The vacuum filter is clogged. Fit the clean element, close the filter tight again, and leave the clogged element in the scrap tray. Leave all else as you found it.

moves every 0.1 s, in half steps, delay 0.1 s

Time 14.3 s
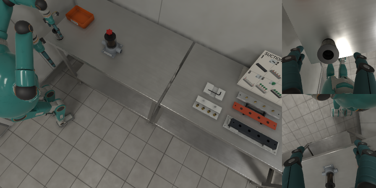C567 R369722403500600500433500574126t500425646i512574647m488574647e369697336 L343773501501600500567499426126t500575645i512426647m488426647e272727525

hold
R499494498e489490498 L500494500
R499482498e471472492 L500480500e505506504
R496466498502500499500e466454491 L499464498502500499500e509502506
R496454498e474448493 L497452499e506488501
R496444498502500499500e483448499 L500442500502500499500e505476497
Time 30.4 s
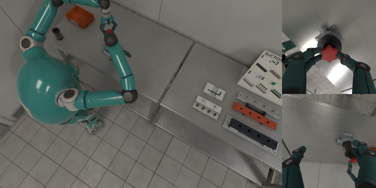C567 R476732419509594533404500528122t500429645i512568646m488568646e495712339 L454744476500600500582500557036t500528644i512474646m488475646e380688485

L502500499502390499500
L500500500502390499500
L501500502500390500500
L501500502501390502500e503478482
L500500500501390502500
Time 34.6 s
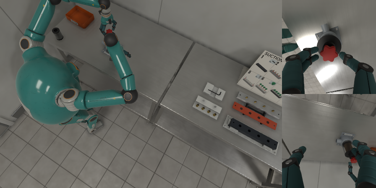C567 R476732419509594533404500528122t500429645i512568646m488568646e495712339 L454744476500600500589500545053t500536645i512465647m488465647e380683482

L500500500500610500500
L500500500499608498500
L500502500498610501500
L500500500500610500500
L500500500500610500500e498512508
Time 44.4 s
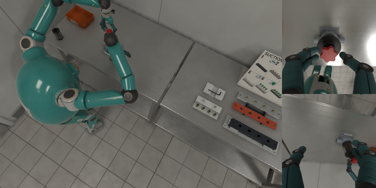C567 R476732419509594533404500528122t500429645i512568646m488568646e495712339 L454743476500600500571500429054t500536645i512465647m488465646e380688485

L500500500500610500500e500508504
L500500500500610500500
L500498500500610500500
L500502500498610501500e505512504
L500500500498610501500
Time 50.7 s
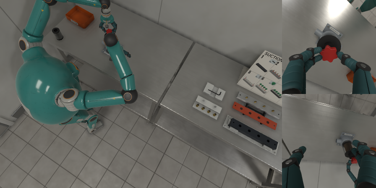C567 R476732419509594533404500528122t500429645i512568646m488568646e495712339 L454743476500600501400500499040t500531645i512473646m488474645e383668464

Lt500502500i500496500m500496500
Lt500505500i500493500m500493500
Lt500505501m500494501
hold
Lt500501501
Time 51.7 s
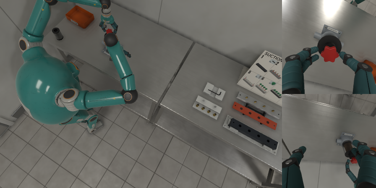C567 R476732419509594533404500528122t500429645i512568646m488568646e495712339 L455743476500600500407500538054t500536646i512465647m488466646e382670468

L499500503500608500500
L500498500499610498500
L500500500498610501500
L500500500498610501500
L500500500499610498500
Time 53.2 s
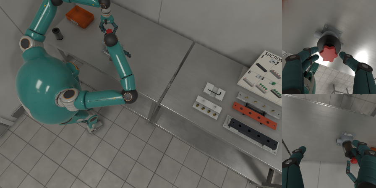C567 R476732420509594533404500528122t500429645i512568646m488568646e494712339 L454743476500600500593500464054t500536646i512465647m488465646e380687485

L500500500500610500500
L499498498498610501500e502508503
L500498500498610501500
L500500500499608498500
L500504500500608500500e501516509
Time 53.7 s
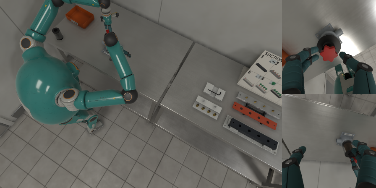C567 R476732419509594533404500528122t500429645i512568646m488568646e495712339 L454743476500600500516500401054t500536646i512465647m488465646e380690486

L500500500500610500500
L500500500498610501500
L500498500498610501500e502510503
L500502500500610500500
L500500500500610500500
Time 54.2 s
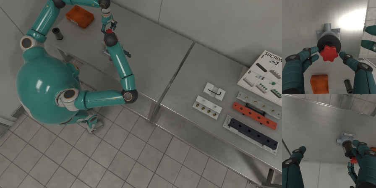C567 R476732419510594533404500528122t500429645i512568646m488568646e495712339 L454743476500600501422500437054t500536646i512465647m488465646e381694488

L500500500498608501500
L500500500498596501500
L500500500500576500500e498502501
L500500500500544500500
L500500500500516500500
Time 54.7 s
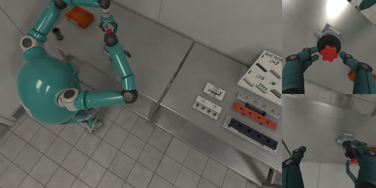C567 R476732419510594533404500528122t500429645i512568646m488568646e495712339 L454743476500600501400500509054t500536646i512465647m488465646e381696489

L500502500
hold
Lt500496500i500504500m500503500
Lt500488500i500512500m500512500
Lt500488500i500512500
Lt500496499i500503499m500502500
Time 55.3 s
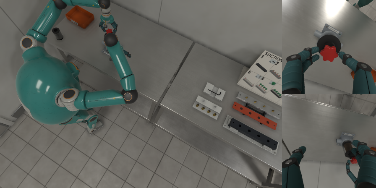C567 R476732419509594533404500528122t500429645i512568646m488568646e495712339 L454743476500600501400500510042t500531646i512471647m488472647e381696489

Lt500487495i500507497m500506498
Lt500473489i500518493m500516494
L502500499499496498500t500465484i500525491m500523491
L503498501499474498500t500467485
L503498501500444500500t500465484i500526491m500525491
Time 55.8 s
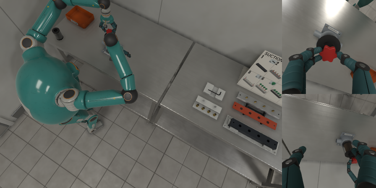C567 R476732419509594533404500528122t500429645i512568646m488568646e495712339 L454743476500600500400500506036t500528645i512474646m488475645e381696489

L503498501502416499500
L503498501502398499500
L503498501500390500500
L503498501500388500500e497482492
L504498502502388499500
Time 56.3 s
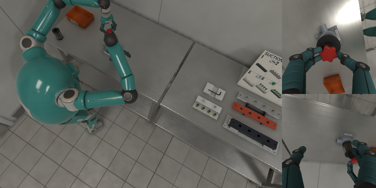C567 R476732419509594533404500528122t500429645i512568646m488568646e495712339 L454743476500600500430500428036t500527645i512474646m488475645e381694488

L502498503502388499500
L502498503502388499500
L502498503500388500500e500478488
L501498502500388500500
L501498502503388501500
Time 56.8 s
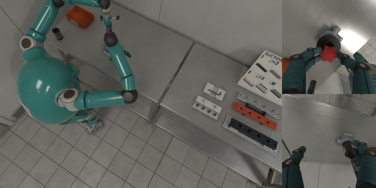C567 R476732419509594533404500528122t500429645i512568646m488568646e495712339 L454743476500600500527500404036t500527645i512474646m488475645e380689486

L501498502503388501500
L499498503502390499500
L499498503500390500500e499478487
L499498503500390500500
L500498500501388502500
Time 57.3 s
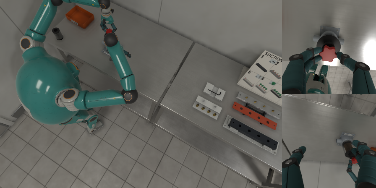C567 R476732419509594533404500528122t500429645i512568646m488568646e495712339 L454743476500600500597500475036t500527645i512474646m488475646e380684483

L500498500501388502500
L500498500501390502500
L499498498502390499500e499476484
L499500498502390499500
L499500498500390500500
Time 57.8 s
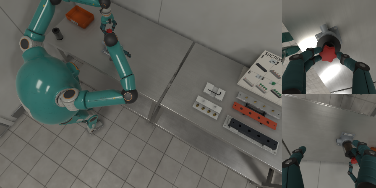C567 R476732420510594533404500528122t500429645i512568646m488568646e494712339 L454743477500600501570499572036t500527645i512474646m488475646e380679479

L501500497501390502500
L501500497501390502500e503478475
L501500497500390500500
L502500496500390500500
L503500498500390500500e508490486
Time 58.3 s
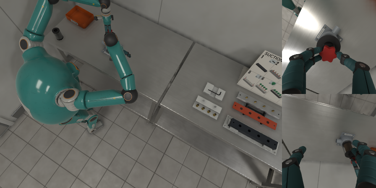C567 R476732419509594533404500528122t500429645i512568646m488568646e495712339 L454743477500600500473500596036t500527645i512474646m488475646e380674473

L503500498503390501500
L505500497503390501500
L505500497502392499500
L506500498500404500500
L504500500500424500500e512482464
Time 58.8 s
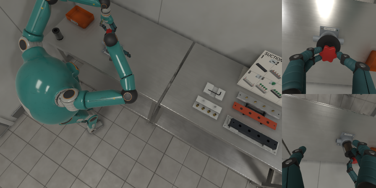C567 R476732419509594533404500528122t500429645i512568646m488568646e494712339 L454743476500600500404500527036t500527645i512474646m488475646e382670468

L504498500500456500500
L504496500502484499500
L504492500
L504490500
hold
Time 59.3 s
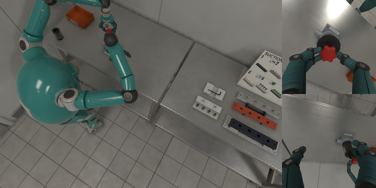C567 R476732419509594533404500528122t500429645i512568646m488568646e495712339 L454742476500600500400500499036t500527645i512474646m488475646e382668464

hold
hold
hold
hold
hold
Lt500466485i500527490m500526490
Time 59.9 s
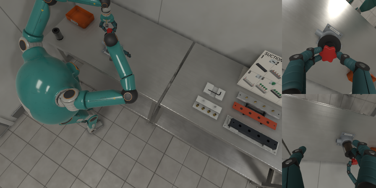C567 R476732419509594533404500528122t500429645i512568646m488568646e495712339 L455741476500600501400500499036t500527645i512474646m488475646e382668464

L498500501
hold
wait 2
L491486501500502500500
R499500503 L476476503500506500500
R492504517 L444484512500516500500e447482529
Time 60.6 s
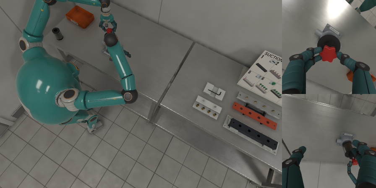C567 R476732419509594533404500528122t500429645i512568646m488568646e495712339 L453739477500600501400500501036t500527645i512474646m488475646e379666464

R485510536 L415500519498524501500e420488553
R478514562 L401512523498526501500e400502570
R472518579 L401520523500528500500e401516572
R468520587 L410536522500528500500e410528567
R467522590 L416554518500528500500e422542564
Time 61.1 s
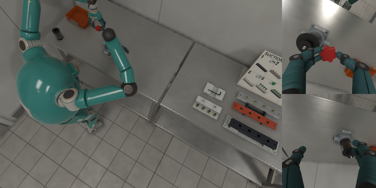C567 R470736434509594532404500528122t500429645i512568646m488568646e492713356 L429742482500600500403500524036t500527645i512474646m488475646e354668481

R468522591 L427572516500526500500e436548555
R468522591 L436582515499524503500
R466522592 L442586513499522503500
R467518590503498501500 L450586511500522500500
R468522587 L459594507500518500500
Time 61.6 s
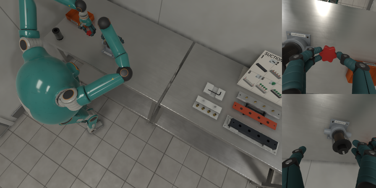C567 R461742459509594532404500528122t500429645i512569646m488569646e483714379 L411763486500600500411500546036t500527645i512474646m488475646e341679492

R470520580 L471596507500512500500
R478516562 L486588504e512542526
R486510542 L496572500
R492504521 L500548500
L500530500
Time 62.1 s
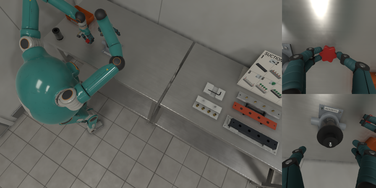C567 R455746476509594533404500527122t500430645i512569646m488569646e474714391 L406786487500600500415499553036t500527645i512474646m488475646e344688498

L500512500
hold
hold
hold
hold
R499516498t500509500i500491500m500491500 Lt500482494i500514496m500514496
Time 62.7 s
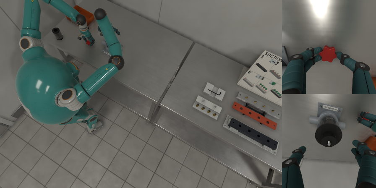C567 R454746476509594533404499527122t500429645i512568646m488568646e474714390 L406788487500600500415500552036t500527645i512474646m488475646e345689498

R499534498t500513500i500488500m500488500 Lt500499500i500501500m500501500
R499552498t500512500i500488500m500488500 Lt500501500i500499500m500499500
R499560498t500507500i500488500m500488500 Lt500502500i500498500m500498500
R500554500t500504500i500488500m500488500 L500502500t500503500i500497500m500497500
R500538500t500504500i500488500m500488500 Lt500507500i500492500m500491500
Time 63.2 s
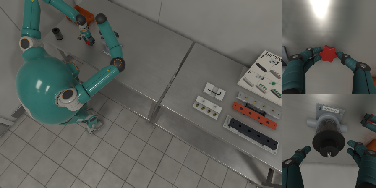C567 R454758476509594533404500527092t500444646i512552647m488552647e476721389 L406788487500600500415500552041t500530645i512472646m488472646e344689498

R500520500t500506500i500495500m500495500 Lt500517500i500483500m500483500
Rt500508500i500502500m500501500 Lt500523500i500477500m500477500
Rt500509500m500501500 Lm500482500
Rt500510500i500488500m500488500 L502496499m500489500
Rt500523498i500473497m500474497 L502478499t500503500i500496500
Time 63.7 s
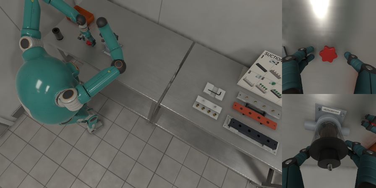C567 R454762476509594533404499527082t500451646i512550646m488549646e477723389 L406789487500600500415500552088t500553645i512449647m488449646e345689498

Rt500535494i500464494m500465494 L500456500
Rt500536493i500467494 L500430500
Rt500540491i500466493m500466493 L500408500
Rm500467494 L500396500
L502394499e471470480
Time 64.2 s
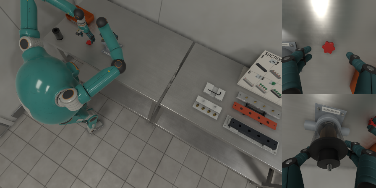C567 R454762476509594533404500527078t500451646i512546646m488545646e477723389 L406771487500600500415500552092t500555645i512446647m488446646e336683495

L502398499e477470479
R502496499 L500404500
R502482499 L500424500
R500462500 L500448500e496500500
R502436499 L502474499e499506506
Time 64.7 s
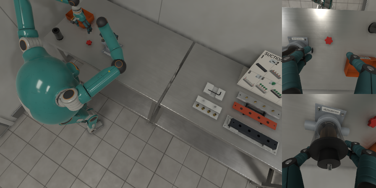C567 R454759476509594533404499527078t500451645i512546646m488545646e476721390 L406746486500600500415500552092t500555645i512446647m488446646e331679492

R502420499
R501410497
R499404498
R498408501
R498418501
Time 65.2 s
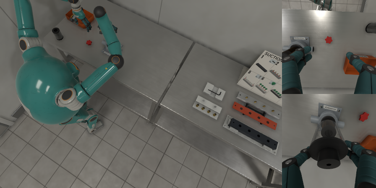C567 R454736476509594533404499527078t500451645i512546646m488545646e472707391 L406744486500600500415500552092t500555645i512446647m488446646e332679492

R498436501
R500456500
R502478499
R500492500
hold
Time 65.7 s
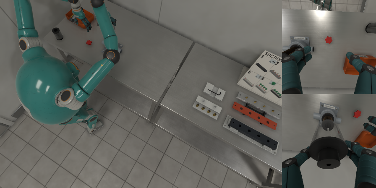C567 R454724476509594533404499527078t500451645i512546646m488545646e469701392 L406744486500600500415500552092t500555645i512446647m488446646e332679492

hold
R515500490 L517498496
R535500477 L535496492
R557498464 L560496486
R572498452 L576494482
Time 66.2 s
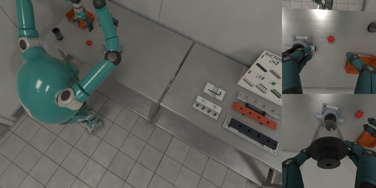C567 R461724472509594533404499527078t500451645i512546646m488545646e473702387 L413743485500600500415500552092t500555645i512446647m488446646e339677491

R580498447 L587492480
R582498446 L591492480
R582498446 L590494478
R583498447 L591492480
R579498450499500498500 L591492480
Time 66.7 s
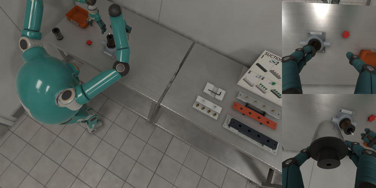C567 R484723457509594533404499527074t500452645i512546646m488539646e484704372 L438741480499600500415499552092t500555645i512446647m488446646e364676485

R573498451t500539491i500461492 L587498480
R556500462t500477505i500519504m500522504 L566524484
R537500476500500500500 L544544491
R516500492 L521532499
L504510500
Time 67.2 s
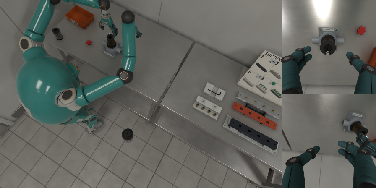C567 R497723449509594533404500527061t500460646i512538647m488538647e488705365 L454747476499600500415499552092t500555645i512446647m488446646e380681480

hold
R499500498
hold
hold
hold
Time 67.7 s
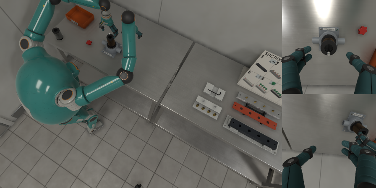C567 R497723449509594533404500527067t500457646i512541647m488541647e488705365 L454747476500600501415500552092t500555645i512446647m488446646e380681480

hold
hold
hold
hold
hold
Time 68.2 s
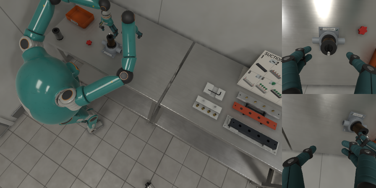C567 R497723449509594533404500527067t500457646i512541647m488541647e488705365 L454747476500600501415500552092t500555645i512446647m488446646e380681480

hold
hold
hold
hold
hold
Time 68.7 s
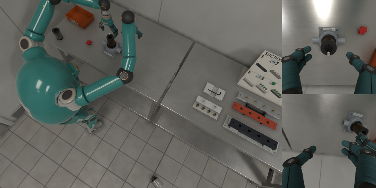C567 R497723449509594533404500527067t500457646i512541647m488541647e488705365 L454747476500600501415500552092t500555645i512446647m488446646e380681480

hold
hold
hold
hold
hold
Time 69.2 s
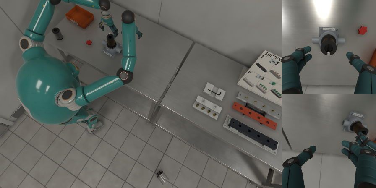C567 R497723449509594533404500527067t500457646i512541647m488541647e488705365 L454747476500600501415500552092t500555645i512446647m488446646e380681480

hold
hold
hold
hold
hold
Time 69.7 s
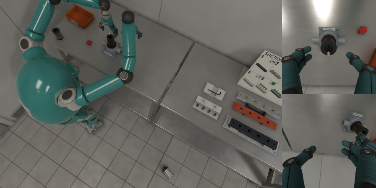C567 R497723449509594533404500527067t500457646i512541647m488541647e488705365 L454747476500600501415500552092t500555645i512446647m488446646e380681480

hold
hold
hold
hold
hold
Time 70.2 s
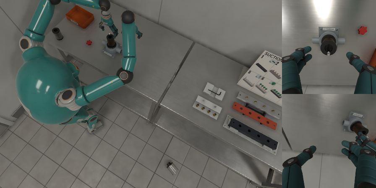C567 R497723449509594533404500527067t500457646i512541647m488541647e488705365 L454747476500600501415500552092t500555645i512446647m488446646e380681480

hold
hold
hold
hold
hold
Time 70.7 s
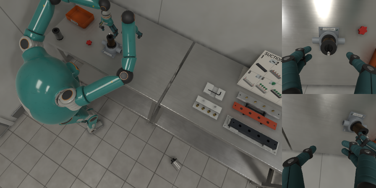C567 R497723449509594533404500527067t500457646i512541647m488541647e488705365 L454747476500600501415500552092t500555645i512446647m488446646e380681480

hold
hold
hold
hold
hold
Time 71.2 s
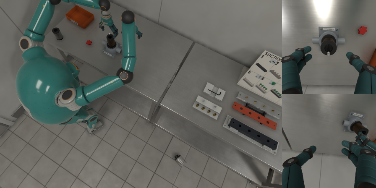C567 R497723449509594533404500527067t500457646i512541647m488541647e488705365 L454747476500600501415500552092t500555645i512446647m488446646e380681480

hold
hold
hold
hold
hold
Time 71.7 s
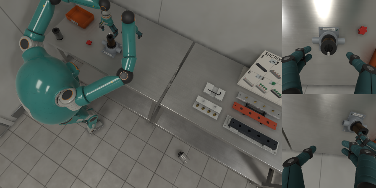C567 R497723449509594533404500527067t500457646i512541647m488541647e488705365 L454747476500600501415500552092t500555645i512446647m488446646e380681480

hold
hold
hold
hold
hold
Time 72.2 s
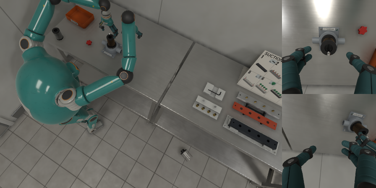C567 R497723449509594533404500527067t500457646i512541647m488541647e488705365 L454747476500600501415500552092t500555645i512446647m488446646e380681480

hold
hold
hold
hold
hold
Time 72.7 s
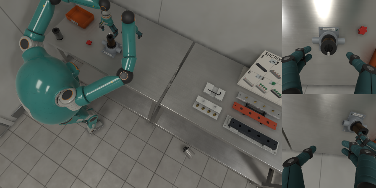C567 R497723449509594533404500527067t500457646i512541647m488541647e488705365 L454747476500600501415500552092t500555645i512446647m488446646e380681480

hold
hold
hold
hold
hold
